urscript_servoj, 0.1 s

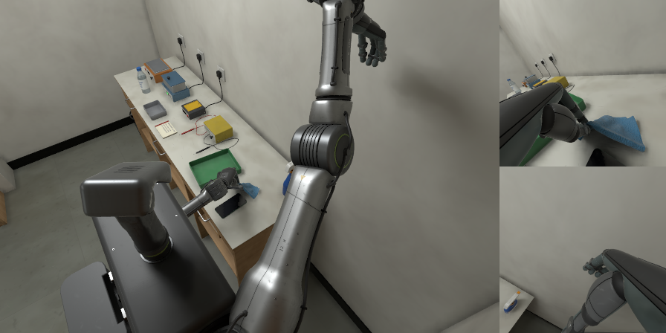R joints 120 -1 36 11 -113 33, 699 122 1627, 0 0 -100, 100 0 0, 114, tips 18 -13 147, 25 124 148, 5 125 149, -15 125 145, -33 123 122. L joints -9 17 121 -22 -72 65, 501 463 906, 36 8 -93, -54 -80 -27, 0, tips 16 -47 149, 19 -63 150, 8 -54 74, -12 -51 67, -26 -50 60. Torso joints 878. Camera 76 -340 2038, 35 57 -74, 83 -56 -3
servoj([2.0903, -0.0115, 0.6199, 0.1969, -1.9685, 0.5742]) # right
rq_move(0) # right
set_thumb([0.018, -0.013, 0.147]) # right
set_index([0.025, 0.124, 0.148]) # right
set_middle([0.005, 0.125, 0.149]) # right
set_ring([-0.015, 0.125, 0.145]) # right
set_little([-0.033, 0.123, 0.122]) # right
servoj([-0.1615, 0.2949, 2.1085, -0.3786, -1.2552, 1.1270]) # left
rq_move(255) # left
set_thumb([0.016, -0.047, 0.149]) # left
set_index([0.019, -0.063, 0.150]) # left
set_middle([0.008, -0.054, 0.074]) # left
set_ring([-0.012, -0.051, 0.067]) # left
set_little([-0.026, -0.050, 0.060]) # left
set_torso([0.878])

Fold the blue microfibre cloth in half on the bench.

servoj([2.0896, -0.0111, 0.6218, 0.1969, -1.9697, 0.5741]) # right
servoj([-0.1731, 0.2827, 2.1052, -0.4049, -1.2182, 1.1088]) # left
set_thumb([0.023, -0.088, 0.130]) # left
set_index([0.028, -0.024, 0.129]) # left
set_middle([0.008, -0.053, 0.075]) # left
set_ring([-0.013, -0.051, 0.066]) # left
set_little([-0.025, -0.049, 0.061]) # left
